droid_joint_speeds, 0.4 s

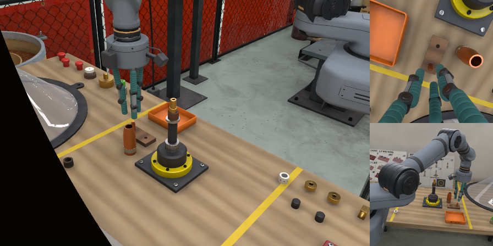R joints -10 -32 60 62 -18 68 -30, 569 352 80, -2 0 -100, -79 61 2, 26. Torso joints 782. Base. Camera 55 963 558, 42 -73 -55, -85 -52 4

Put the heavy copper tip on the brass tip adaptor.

[-0.03, 0.04, 0.09, -0.07, -0.01, 0.01, -0.13, 0.79, 0.000, 0.000, 0.000, 0.000]
